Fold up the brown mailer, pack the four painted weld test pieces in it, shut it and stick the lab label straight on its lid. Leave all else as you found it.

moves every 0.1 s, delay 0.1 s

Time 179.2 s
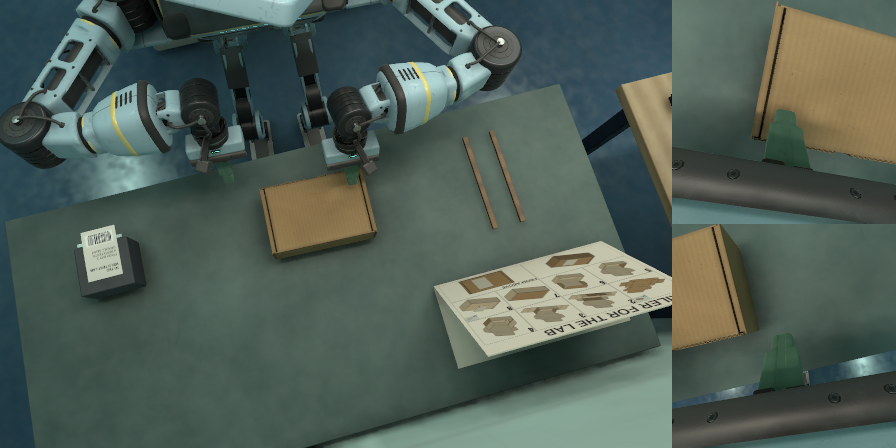C577 R447763335508593463402500479000e367717342 L517765336507594466402500479000e584722388

L525495512e519496523
Re500499500
L500499500
hold
hold
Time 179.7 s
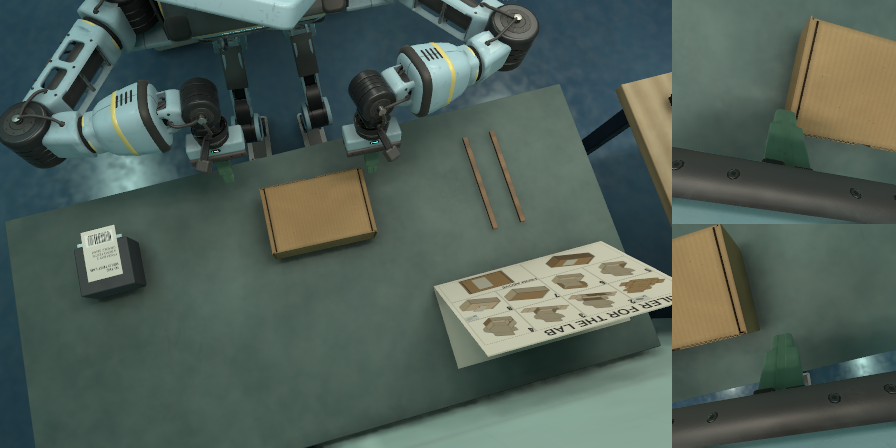C577 R447762335508593463402500479000e367717342 L525763340507594466402500479000e589721394

hold
B497498500
B489491500
B479484500
B475481500
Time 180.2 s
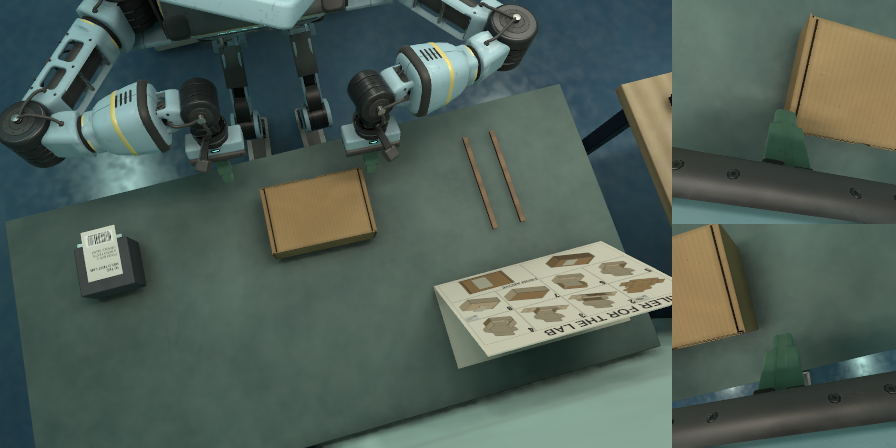C577 R446763336507593464402500479000e365717344 L524764341507594467402500479000e587721395

B479484500
B489492500
hold
hold
L501501499
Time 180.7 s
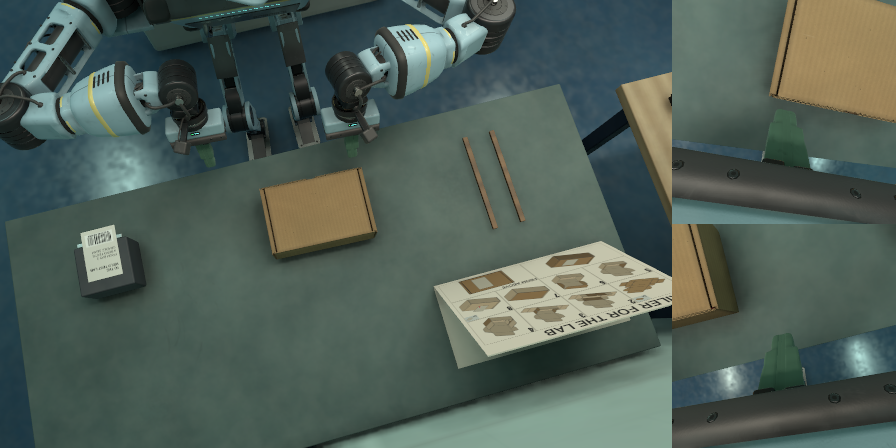C577 R437762344508593463402500479000e357717351 L515763349507594466402500479000e579721402

hold
hold
hold
hold
R485491494496495504500 L502499490499507502500
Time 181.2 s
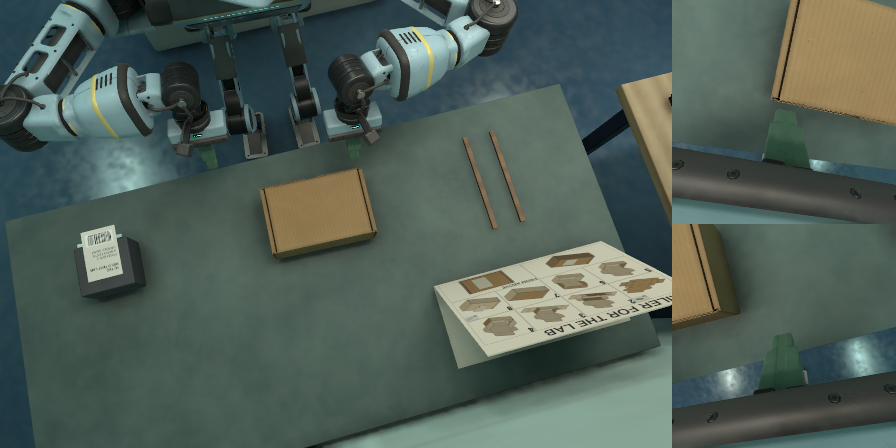C577 R438763343508593463402500479000e358717350 L516763348507594467402500479000e579721402

R471482487492489509500 L504499481498514504500
R465479485491487510500 L505499478497517505500
R465479484491487511500 L505499477497517505500
R465479484490487511500 L505498477497517505500
R466479484490487511510e469494521 L505498477497517505500
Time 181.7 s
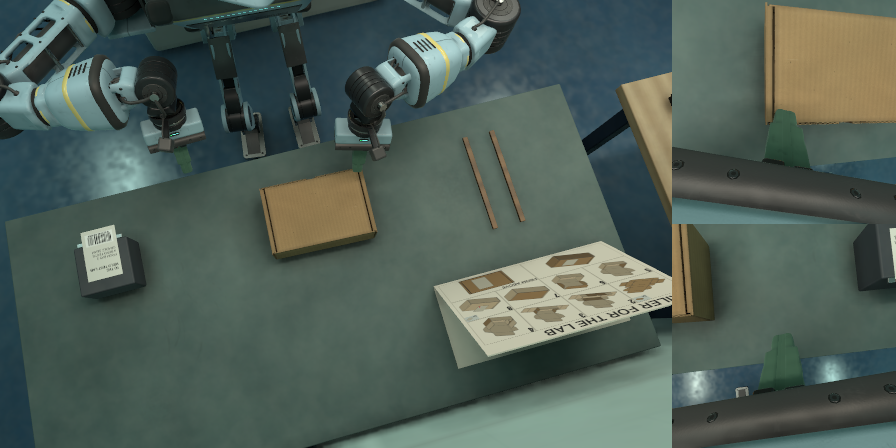C577 R422753336502587452410480461000e343713359 L518763338491593464400492504000e582725406

R465479485491487511506e470494524 L505498477497517505500
R465479484491487511508e468498526 L505499478497517506500
R464482485491486510500 L505499478497517506500
R464484485490486510506 L505498478497517505500
R462489486490487511500 L505499478497517504500
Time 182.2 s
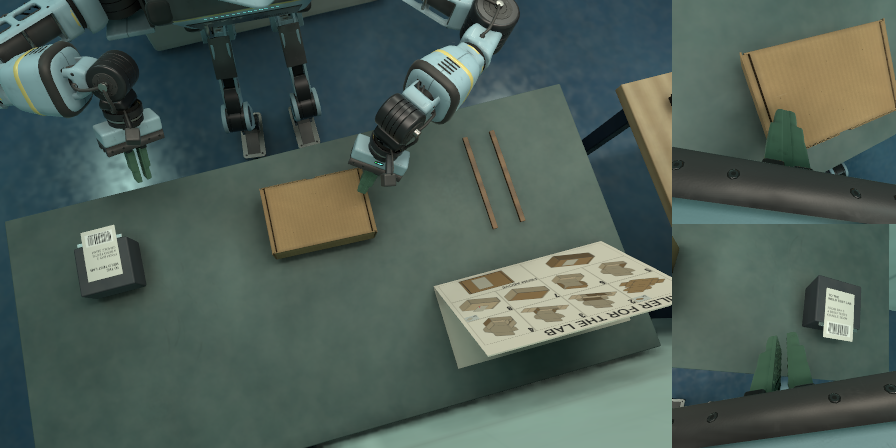C577 R406743329500579439426459447009e330713370 L520762327472589465407484533000e582727406

R461494487490487511506 L505499480497516504500
R461499488491487510500 L503499488498510503500
R460502488491487510506
R461505489490487511500
R462509490490487511506 L500500500
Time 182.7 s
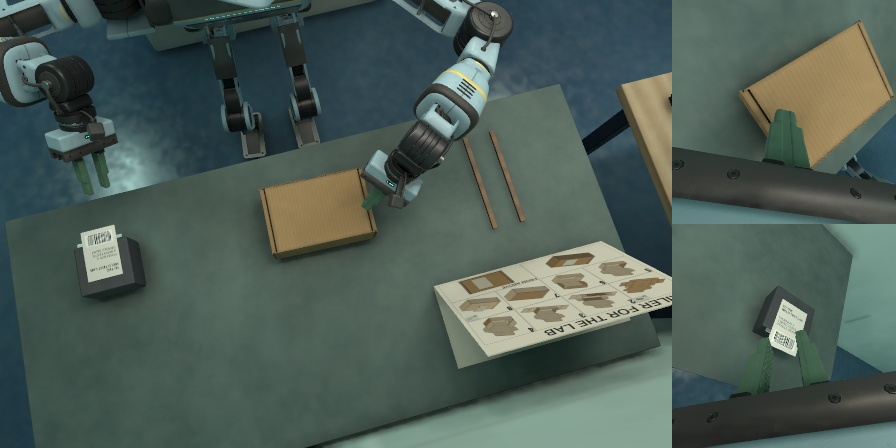C577 R385741322503567426450437441027e314721392 L522761319459586470418480553000e580730402

R468516491490487510500
R473525492490487510503
R483533495490487511500e493511534 Le500499500
R493537497490487511500e497508524
R499539498490487511500e498505516 Le500499500
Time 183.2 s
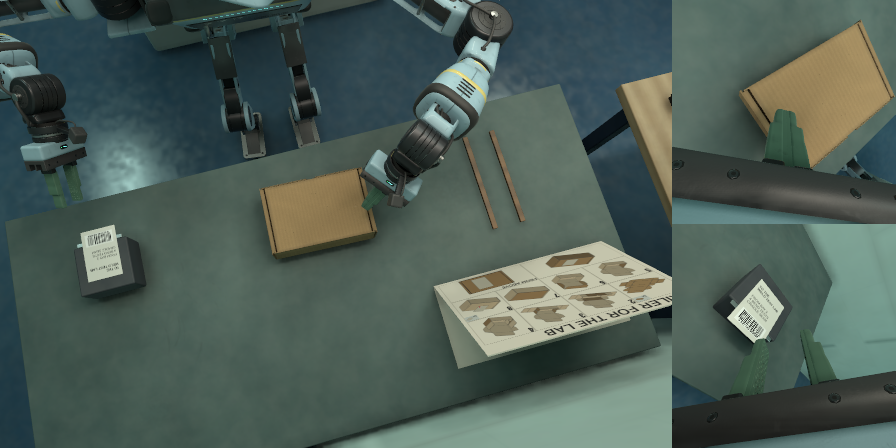C577 R369753318511552415482417447036e306729418 L522761319460586470417480553000e580730402

R501541499491487511500e500502511
R501539499491487510500e500503506 Le500499500
R501537500491488509500e500504502 Le500499500
R501523500494492506500e500503501
R501509500 L500500500
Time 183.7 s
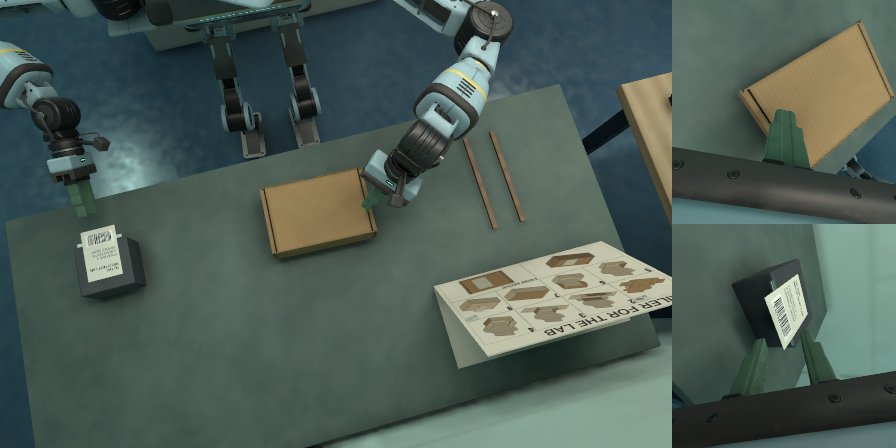C577 R369774318522541412509409460036e306731421 L522761319460586470417480553000e580730402

hold
hold
R505502491
R509505482
R509503477
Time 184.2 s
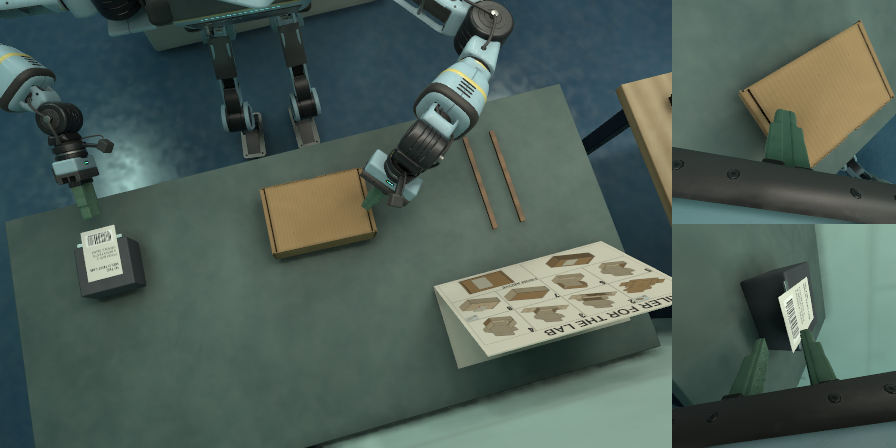C577 R371775315523541412510409461036e307731415 L522761319460586469417480553000e580730403

R507500479
R504497487
R501496496
hold
R500499500
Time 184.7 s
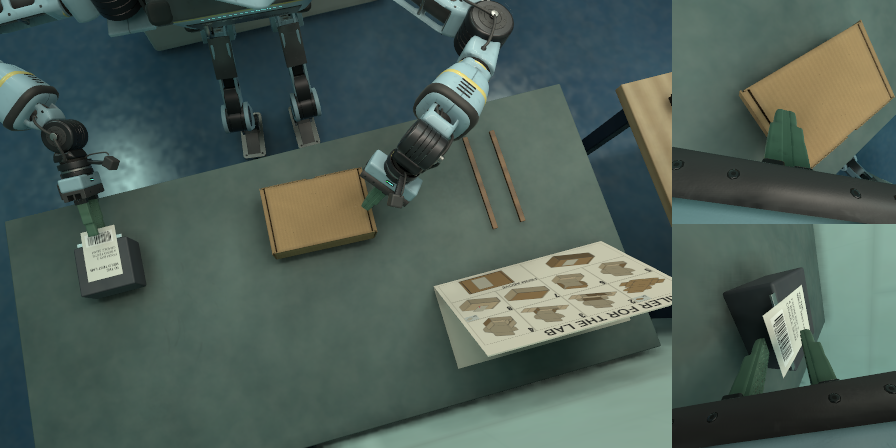C577 R373775308523541412510409460036e308730409 L522761319460586470417480553000e580730402

hold
R500500500500500500464
hold
hold
hold
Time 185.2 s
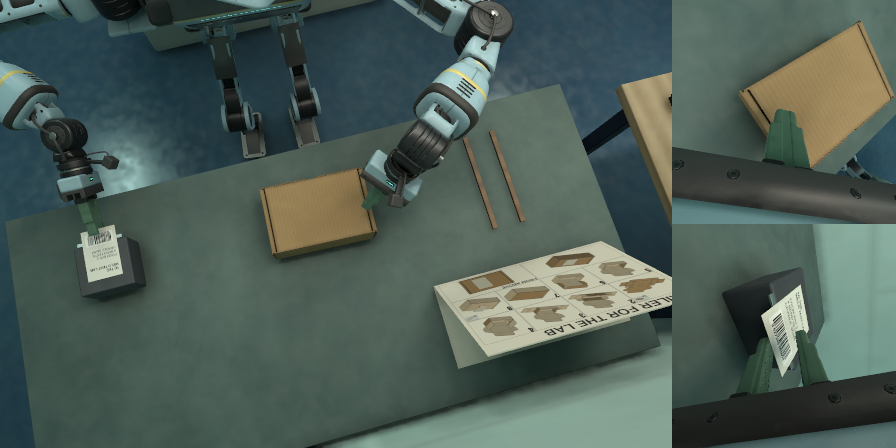C577 R373775308523541412510409460019e308730409 L522761319460586470417480553000e580730402

hold
hold
R500501500
R500496500
R500489499
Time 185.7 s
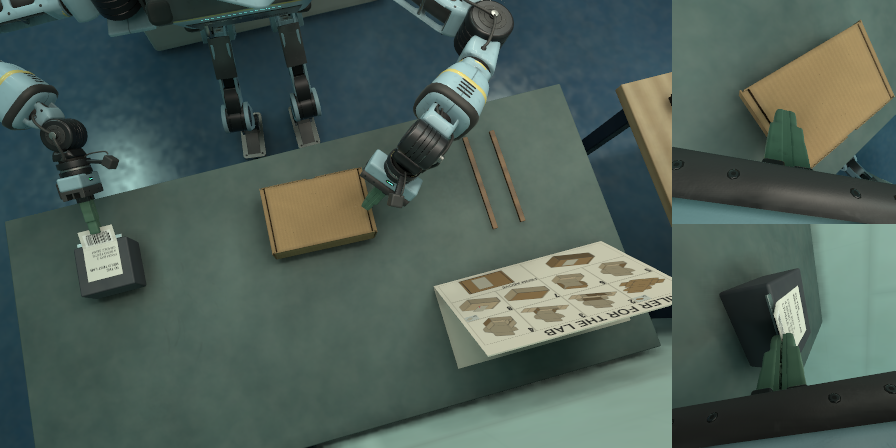C577 R373774308523540411510408461000e308730409 L522761319460586470417480553000e580730402

R501482498
R501471499
R500457501
R499448502
R500447502
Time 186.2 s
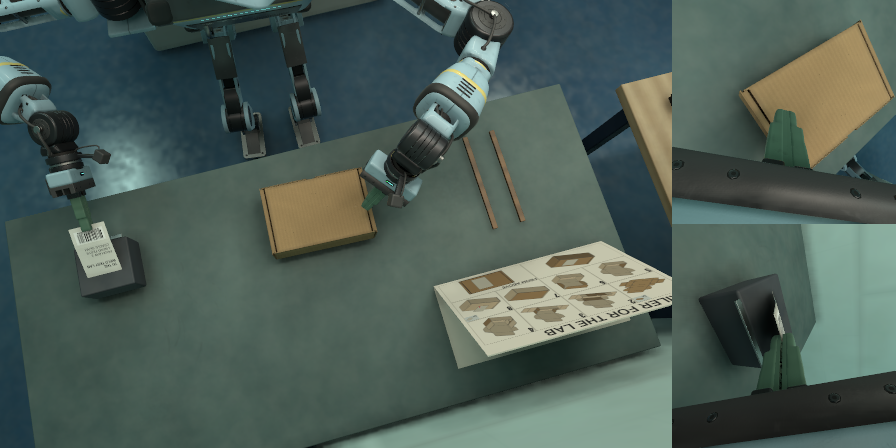C577 R373761307523541411510409461000e307729411 L522761319460586470417480553000e580730402

R504448503
R510450504
R522462505
R538483506
R549501507500501500500
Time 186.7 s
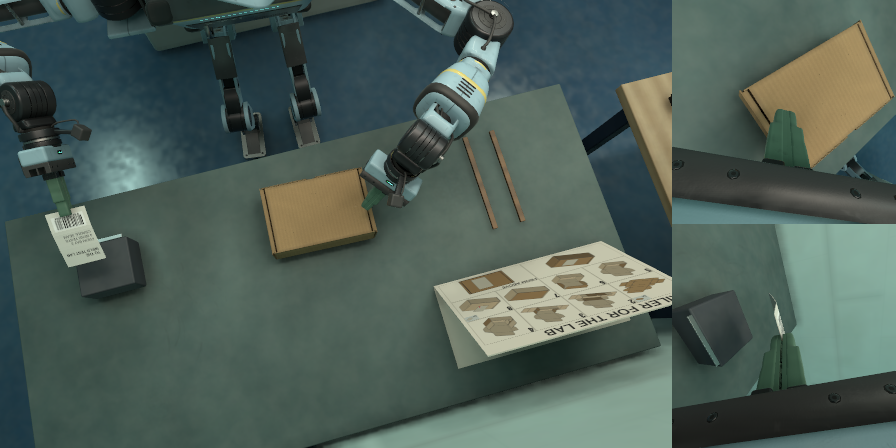C577 R380734310522541411510409461000e309726404 L522761319460586470417480553000e580730402

R553509508e519487453 Le500501500
R553511508
R551511508
R552513509
R552511508500501500500e542490448
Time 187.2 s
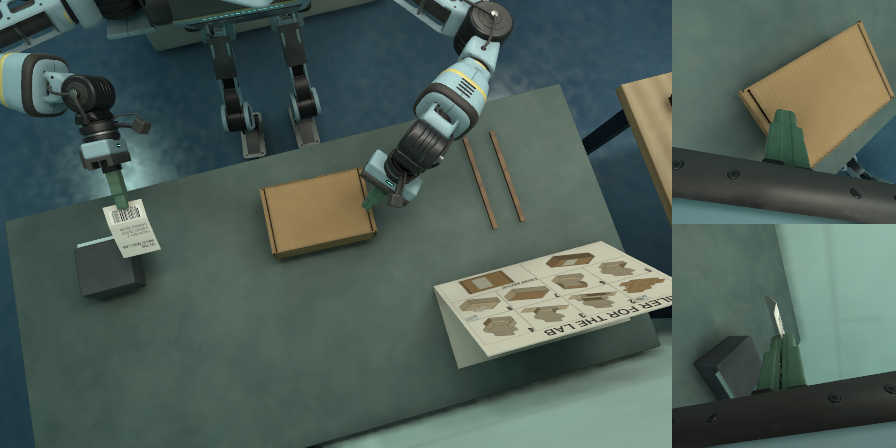C577 R408739314522541411510409461000e323720377 L522761319460586470417480553000e580730402

R553512508
R553512508
R553512509
R553511509e560497464
R552511508
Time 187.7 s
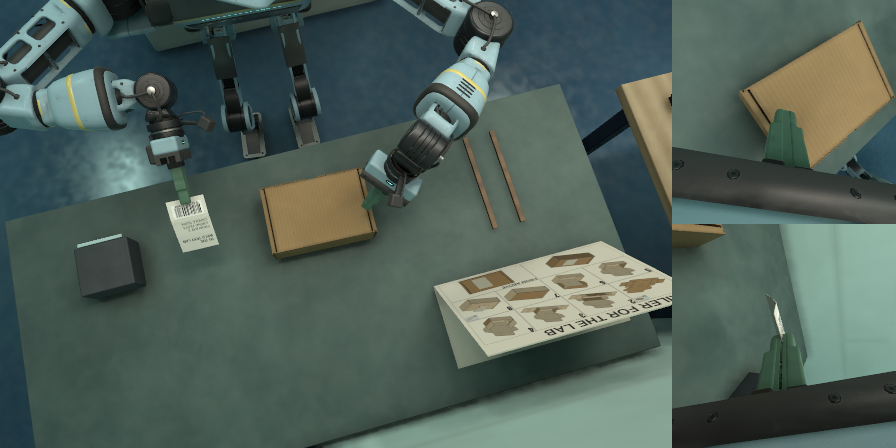C577 R433745318521541411509409460000e345718357 L522761319460586470417480553000e580730402

R552511508
R551512509
R552512509500501500500e561506487
R552512509e559505492
R552512509e557508497
